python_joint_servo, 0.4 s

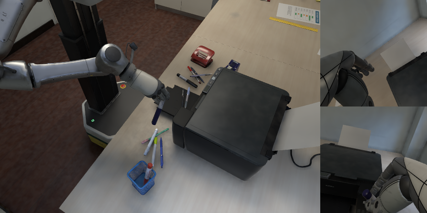R joints 15 72 -53 129 -3 -49 110, 542 -280 226, 28 37 -89, 95 -26 19, 3, tips 16 38 134, 17 65 135, 7 49 68, -11 46 61. L joints 103 37 -66 78 -108 88 -118, 674 -24 564, 0 0 -100, -100 0 0, 104, tips 9 10 133, 25 -112 135, 6 -113 135, -11 -113 131. Torso joints 830. Camera 777 -737 829, -29 54 -79, 88 48 0
right.servo_j([0.263, 1.250, -0.922, 2.257, -0.059, -0.859, 1.917])
right.gripper.move(0.003)
right.move_thumb(0.016, 0.038, 0.134)
right.move_index(0.017, 0.065, 0.135)
right.move_middle(0.007, 0.049, 0.068)
right.move_ring(-0.011, 0.046, 0.061)
left.servo_j([1.799, 0.650, -1.156, 1.365, -1.883, 1.528, -2.056])
left.gripper.move(0.104)
left.move_thumb(0.009, 0.010, 0.133)
left.move_index(0.025, -0.112, 0.135)
left.move_middle(0.006, -0.113, 0.135)
left.move_ring(-0.011, -0.113, 0.131)
torso.move(0.830)

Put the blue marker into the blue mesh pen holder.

right.servo_j([-0.076, 1.321, -0.557, 2.150, -0.143, -0.538, 2.192])
right.gripper.move(0.000)
right.move_thumb(0.017, 0.048, 0.131)
right.move_index(0.018, 0.055, 0.132)
right.move_middle(0.007, 0.049, 0.069)
left.servo_j([1.799, 0.650, -1.156, 1.364, -1.883, 1.528, -2.057])
